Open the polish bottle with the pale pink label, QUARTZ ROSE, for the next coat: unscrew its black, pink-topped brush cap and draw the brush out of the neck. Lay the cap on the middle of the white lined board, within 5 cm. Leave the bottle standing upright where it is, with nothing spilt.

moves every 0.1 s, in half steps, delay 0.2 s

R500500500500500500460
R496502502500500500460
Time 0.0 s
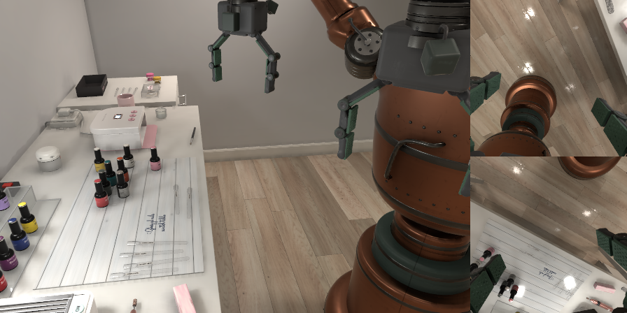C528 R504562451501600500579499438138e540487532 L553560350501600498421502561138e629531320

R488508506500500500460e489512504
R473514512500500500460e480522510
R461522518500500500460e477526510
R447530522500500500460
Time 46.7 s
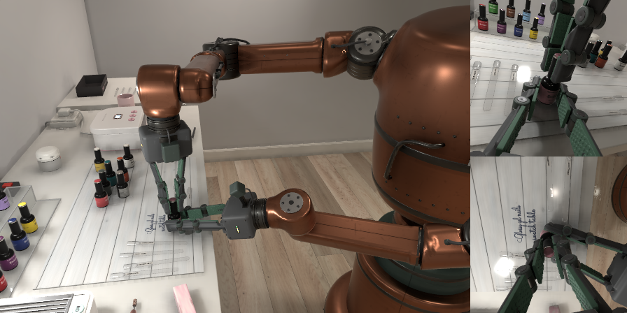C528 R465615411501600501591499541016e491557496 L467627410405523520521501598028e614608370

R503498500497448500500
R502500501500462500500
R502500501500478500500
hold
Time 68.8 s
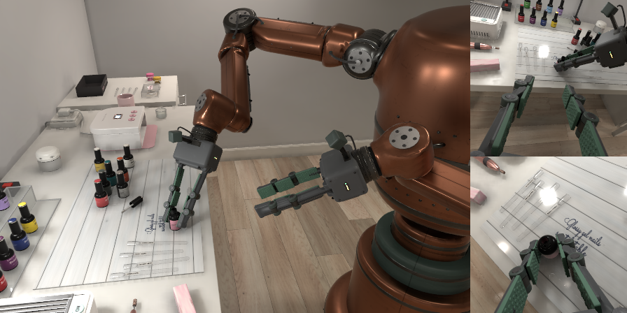C528 R465625412467576444414499550028e506543530 L515601393412546511513501599050e636582323

R501492498
R500492500
R500494500
hold
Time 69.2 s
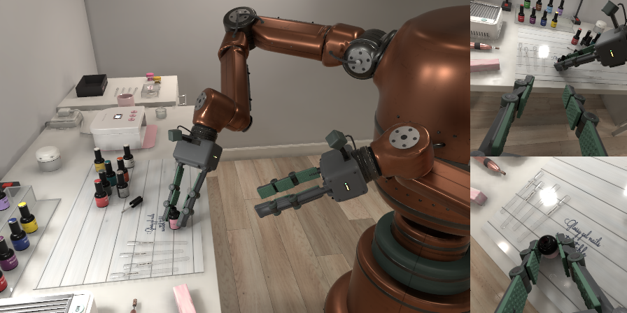C528 R465624411467576444414499550028e506542530 L515601393412546511513501599050e636582323

hold
R499498504500502500500
R495498509
R491496518500504500500
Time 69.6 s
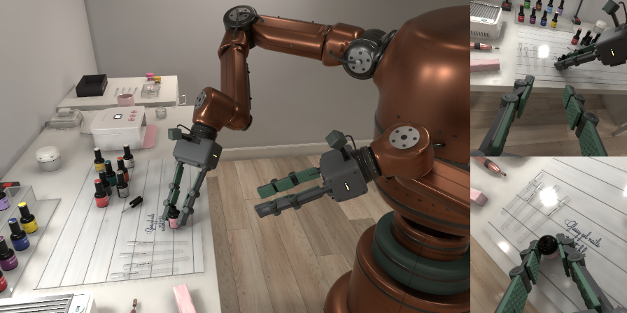C528 R465624411467576444414499550028e506541530 L515601393412546511513501599050e636582323

R487496523500504500500
R483494532500506500500
R482492536499506502500e514454505
R480494542500508500500e517468514
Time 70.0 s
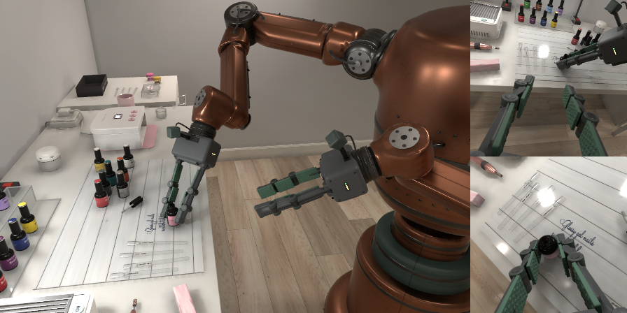C528 R464624414466576445415500552028e507538530 L515601393412546511513501599050e636582323

R480496545500508500500e520498526
R478496548500510500500e525520540
R478496551502510501500
R479496552502510501500
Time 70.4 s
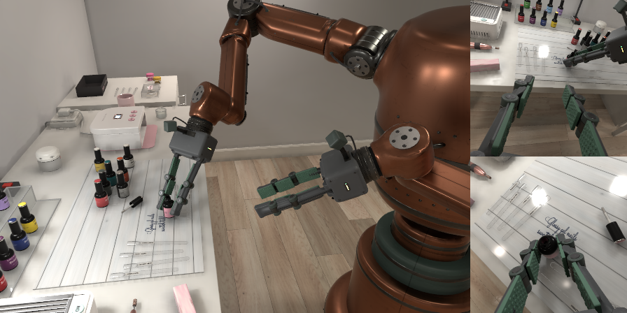C528 R461623420464576446417500555028e509532532 L515602393412546511513501599050e636582323

R479496552502510501500
R481498551500510500500
R482498552500510500500
R485500552500510500500
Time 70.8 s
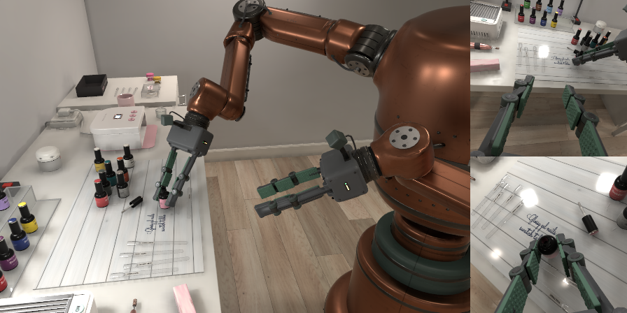C528 R457622429461576448420499560028e514536539 L515601393412546511513501599050e636582323

R486498550500512500500
R488498551500512500500
R488498551502510501500
R487500553502510501500
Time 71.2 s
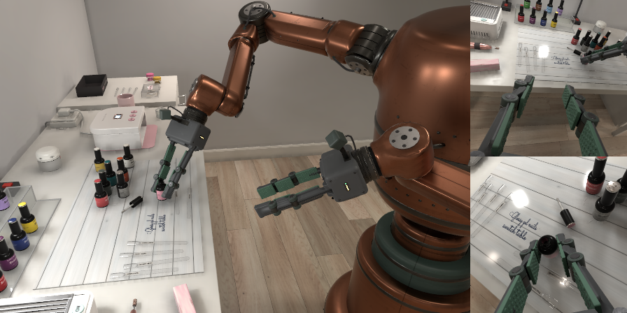C528 R454622438458576451424500564028e519540545 L515601393412546511513501599050e636582323

R488500551500510500500
R487500553500510500500
R487500553500510500500
R485498552500510500500
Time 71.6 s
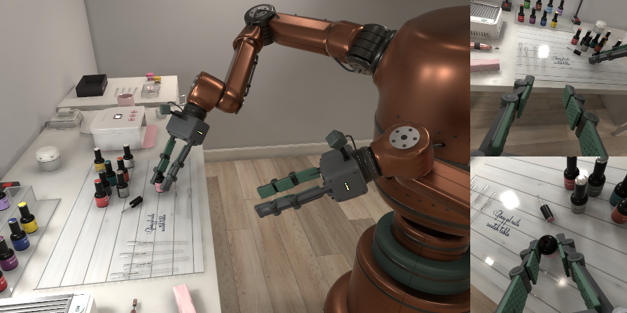C528 R451622446455576453428499569028e524542550 L515601393412546511513501599050e636582323

R485500552500510500500
R485500552502510501500
R485502555502510501500e530528523
R487502553502510501500e532536525
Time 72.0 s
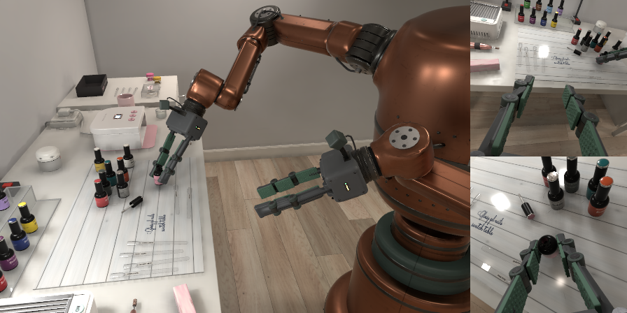C528 R449622455453576456432500573028e528543555 L515601393412546511513501599050e636582323

R487502553500510500500e533534526
R485502552500510500500
R488502551500510500500
R488504549500510500500
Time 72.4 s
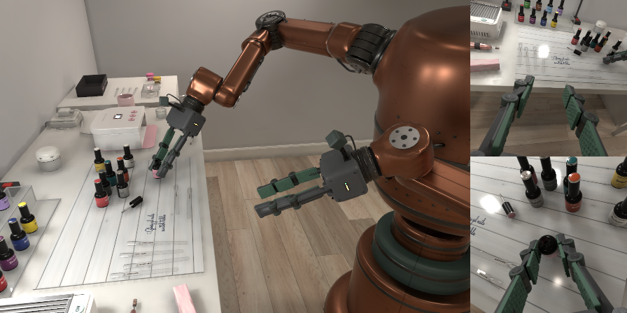C528 R446623464450576459436499577028e533548559 L515601393412546511513501599050e636581323

R488502544500510500500
R489502540
R491502534500506500500
R492502527
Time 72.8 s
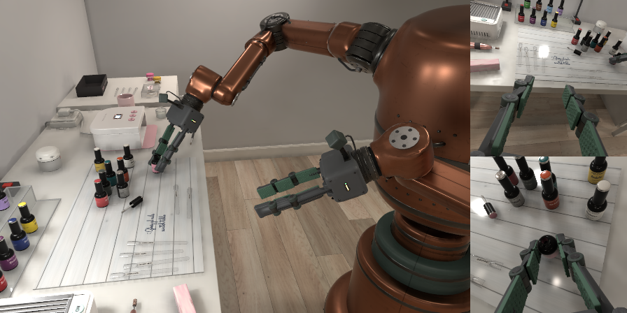C528 R444623473448576462440499580028e537549561 L515602393412546511513501599050e636581323

R494500521500504500500
hold
hold
R502500501
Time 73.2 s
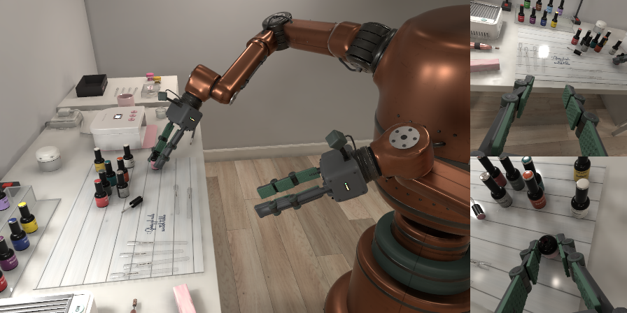C528 R442624478447576463443500582028e539548562 L515601393412546511513501599050e636581323

hold
hold
hold
hold
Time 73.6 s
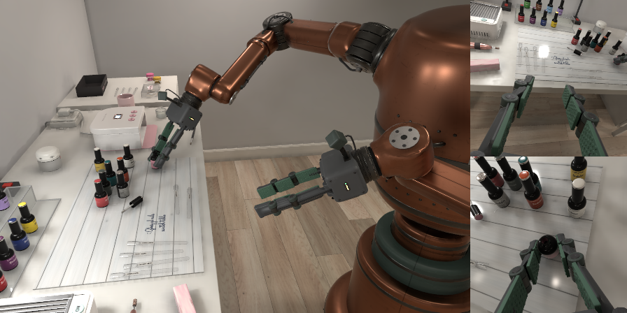C528 R442624478447576464443500582028e539548563 L515601393412546511513501599050e636581323

R500502500
hold
R500504500
R500504500
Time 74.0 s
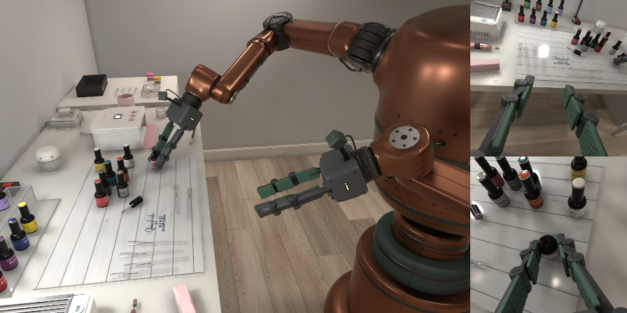C528 R442624478447576464443500582028e539549563 L515601393412546511513501599050e636581323

hold
R502502501
R502502501
hold
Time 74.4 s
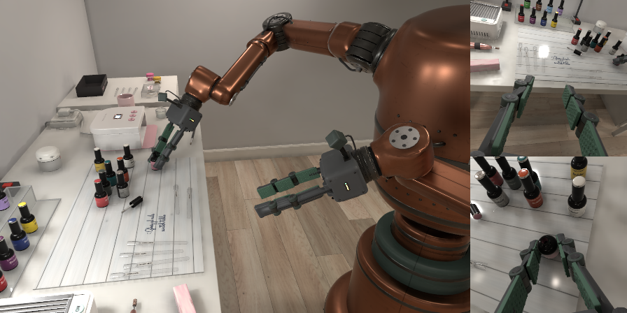C528 R442625478447576464443500582028e539549562 L515601393412546511513501599050e636581323

hold
hold
hold
R500500500500500500522
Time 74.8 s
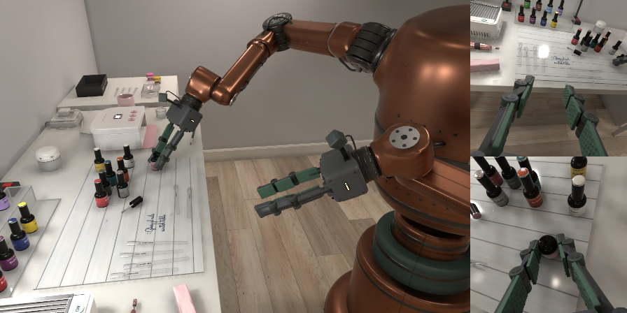C528 R442625478447576464443500582028e539549563 L515601393412546511513501599050e636581323

hold
hold
hold
hold
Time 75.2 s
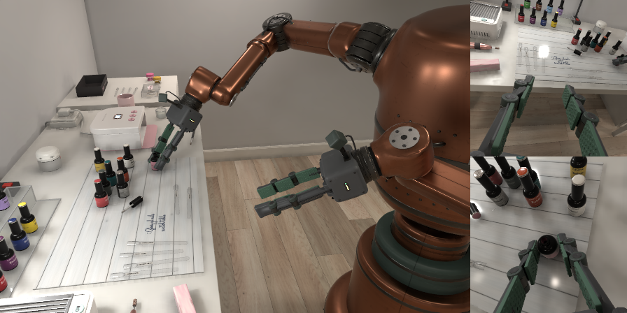C528 R442625479447576464443500582036e539549563 L515602393412546511513501599050e636581323

hold
hold
hold
R508490503e512508507
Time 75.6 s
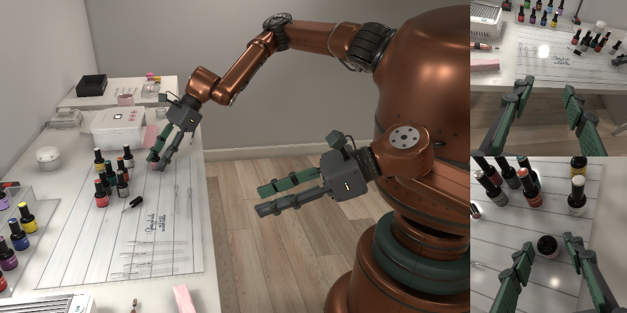C528 R442625478447576463443500582050e539549562 L515601393412546511513501599050e636581323

R512480507e520514510
R522462514e537514521
R528448517e544522522
R531436522e550528524
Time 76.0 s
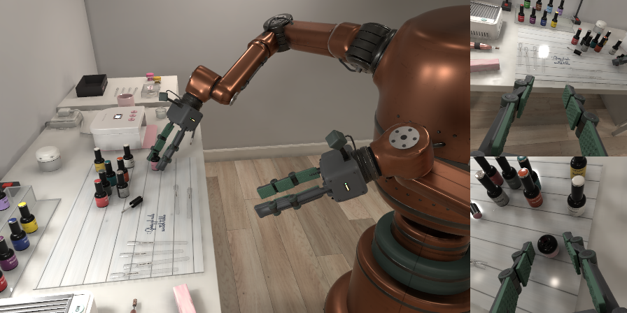C528 R443624479447576464443500582050e541550563 L515602393412546511513501599050e636582323

R532428520e550538521
R530420521e545534517
R530418521e539534512
R530418521e533518510
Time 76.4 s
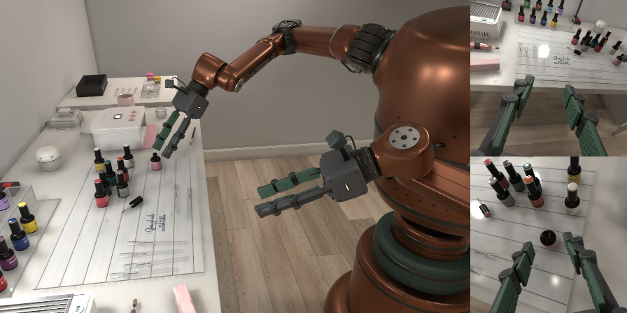C528 R448615482447576463443500582050e548555567 L515601393412546511513501599050e636582323

R528420517e525518507
R523422516e518518506
R520428513e509512502
R514440508
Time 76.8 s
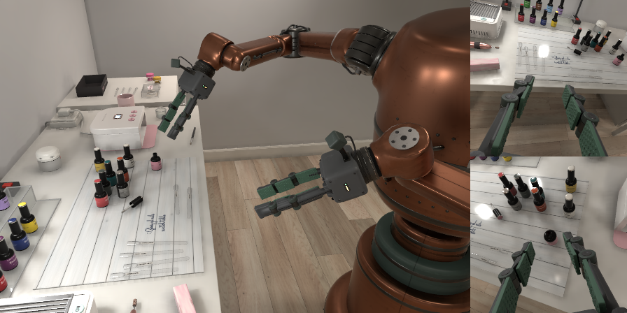C528 R453601486447576464443500582050e555559569 L515602393412546511513501599050e636582323

R509458505
R504472501
hold
hold
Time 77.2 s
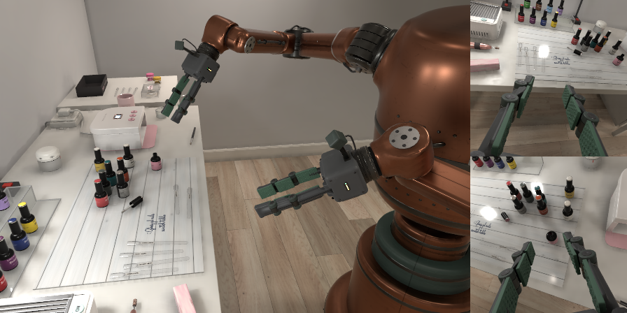C528 R455591488447576463443500582050e556560570 L515602393412546511513501599050e636582323

hold
hold
hold
hold
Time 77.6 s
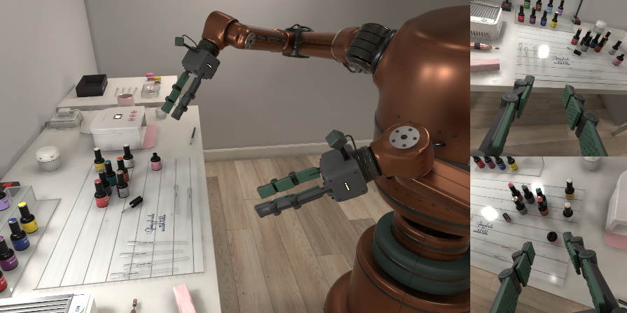C528 R456589488447576464443500582050e556559570 L515601393412546511513501599050e636582323

hold
hold
hold
hold
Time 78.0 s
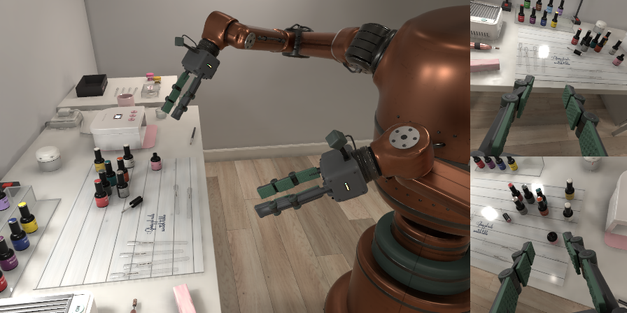C528 R456589488447576464443500582050e556559570 L515601393412546511513501599050e636582323

hold
hold
hold
hold
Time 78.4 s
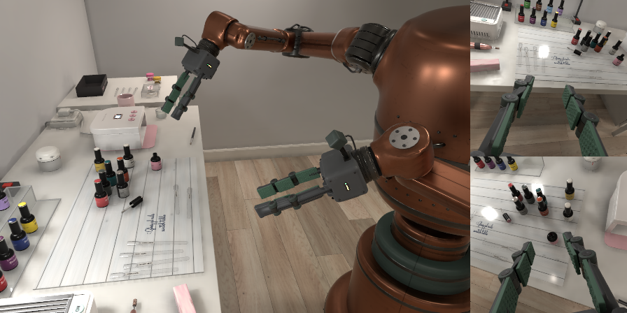C528 R456589488447576463443500582050e556559570 L515601393412546511513501599050e636582323

hold
hold
hold
hold
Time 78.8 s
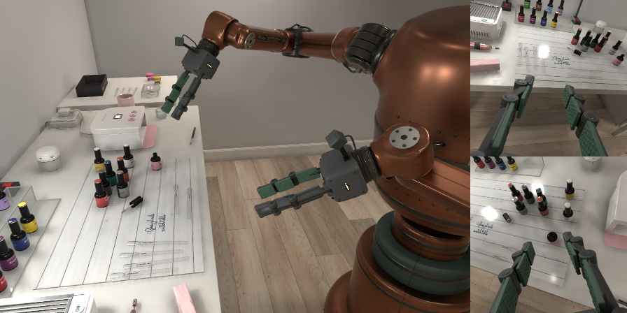C528 R456589488447576463443500582050e556559570 L515601393412546511513501599050e636582323

done
